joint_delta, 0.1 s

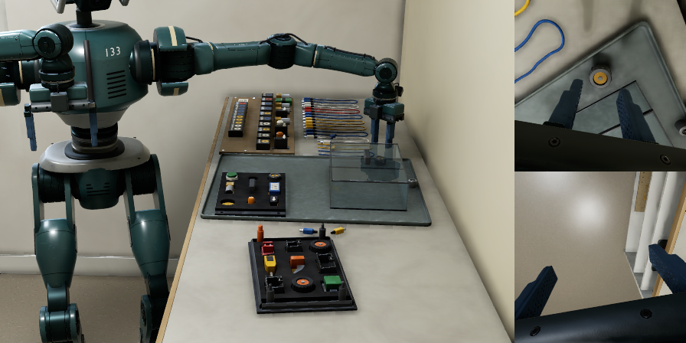R joints 111 22 -92 87 -71 97 -114, 465 -64 269, 0 0 -100, 0 100 0, 110. L joints 91 108 -103 45 98 -81 -127, 92 804 73, 0 0 -100, 90 44 0, 42. Torso joints 354. Base. Camera 1950 -13 772, -90 22 -37, 23 97 0

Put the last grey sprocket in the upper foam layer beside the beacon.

L536485395480550552487500
